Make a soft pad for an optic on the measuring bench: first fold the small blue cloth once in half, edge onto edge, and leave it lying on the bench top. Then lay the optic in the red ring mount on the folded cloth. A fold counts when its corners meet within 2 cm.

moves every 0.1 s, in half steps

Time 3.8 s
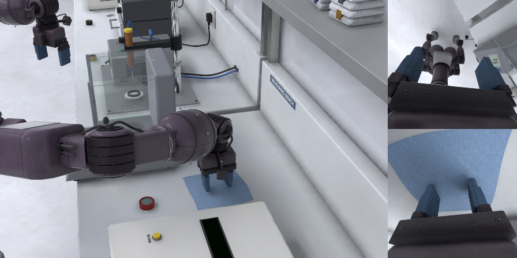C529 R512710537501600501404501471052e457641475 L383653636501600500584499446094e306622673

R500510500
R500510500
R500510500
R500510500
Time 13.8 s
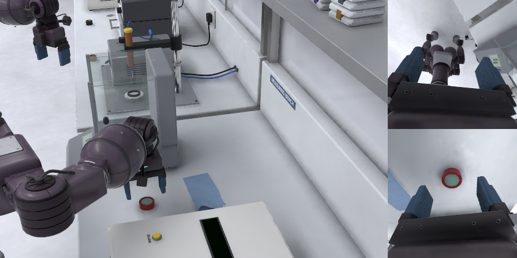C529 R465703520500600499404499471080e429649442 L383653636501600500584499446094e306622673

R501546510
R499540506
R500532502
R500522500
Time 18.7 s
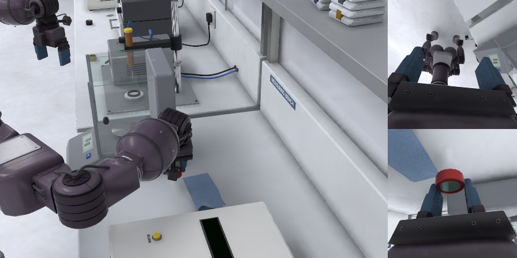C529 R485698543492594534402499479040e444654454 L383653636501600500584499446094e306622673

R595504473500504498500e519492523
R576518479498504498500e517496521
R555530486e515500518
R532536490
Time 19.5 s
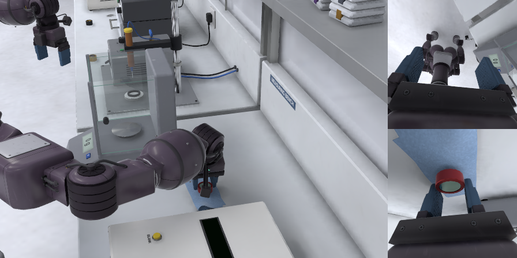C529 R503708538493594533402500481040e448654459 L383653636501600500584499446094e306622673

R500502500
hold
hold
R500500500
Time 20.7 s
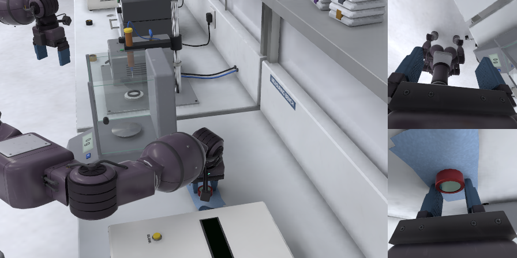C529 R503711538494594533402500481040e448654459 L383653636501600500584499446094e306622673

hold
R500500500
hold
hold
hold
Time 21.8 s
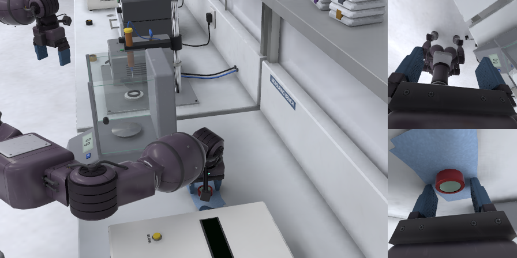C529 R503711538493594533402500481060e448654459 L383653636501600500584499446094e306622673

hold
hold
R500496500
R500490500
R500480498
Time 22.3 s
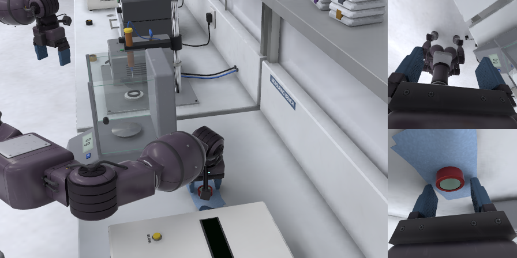C529 R503710538494594533402500481060e448654459 L383653636501600500584499446094e306622673

R501468496
R501456492500502500534
R501446490
R502438486
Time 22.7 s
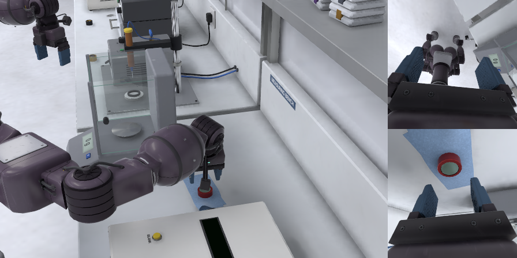C529 R503701536494594533402500482060e447654458 L383653636501600500584499446094e306622673

R502436484e493488493
R502444484
R502460488
R501478494
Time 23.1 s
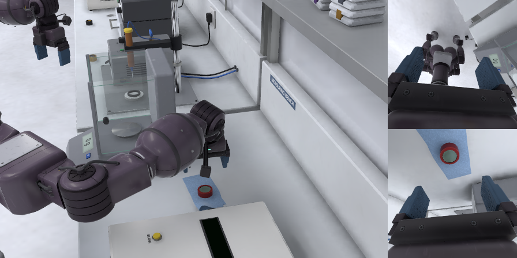C529 R504689533494594533402500482094e446653457 L383653636501600500584499446094e306622673

hold
R500498500
hold
hold
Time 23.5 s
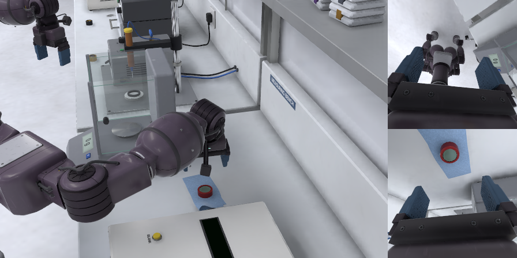C529 R504688532494594533402500482094e446653456 L383653636501600500584499446094e306622673

hold
hold
hold
hold
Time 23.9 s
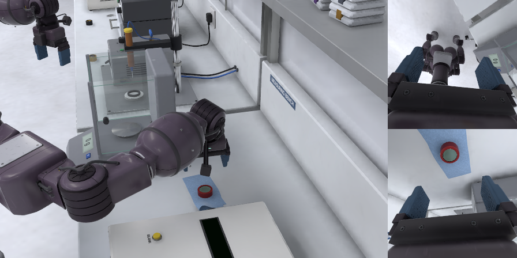C529 R504688533494594533402500482094e446653457 L383653636501600500584499446094e306622673

done
